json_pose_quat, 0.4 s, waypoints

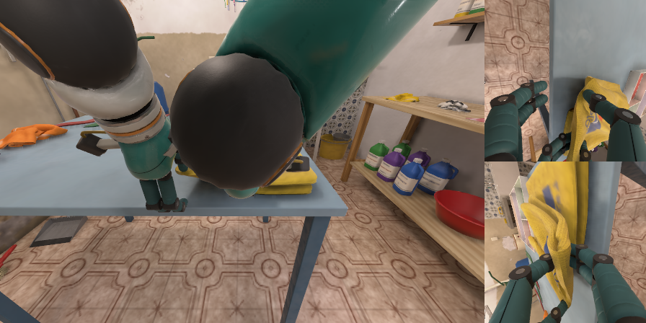R 480 0 73, 78 -1 -62, -62 0 -78, 5, tips 0 -15 147, 12 7 148, -12 7 148. L 456 114 65, 48 1 -88, 88 1 48, 54, tips 0 36 146, 12 -35 147, -12 -35 147. Base. Head 0 29. Camera 199 0 249, 88 0 -48, 0 -100 0
{"right": {"position": [0.480, 0.000, 0.073], "rotation": [0.305, -0.635, 0.638, -0.311], "gripper": 0.005, "thumb": [0.000, -0.015, 0.147], "index": [0.012, 0.007, 0.148], "middle": [-0.012, 0.007, 0.148]}, "left": {"position": [0.456, 0.114, 0.065], "rotation": [0.174, 0.680, 0.690, 0.176], "gripper": 0.054, "thumb": [0.000, 0.036, 0.146], "index": [0.012, -0.035, 0.147], "middle": [-0.012, -0.035, 0.147]}, "base": [0.000, 0.000, 0.000], "head": [-0.001, 0.499]}

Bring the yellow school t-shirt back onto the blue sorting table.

{"right": {"position": [0.482, -0.002, 0.082], "rotation": [0.292, -0.643, 0.643, -0.297], "gripper": 0.000, "thumb": [0.000, 0.003, 0.139], "index": [0.012, -0.007, 0.142], "middle": [-0.012, -0.005, 0.142]}, "left": {"position": [0.458, 0.114, 0.076], "rotation": [0.171, 0.684, 0.688, 0.172]}}
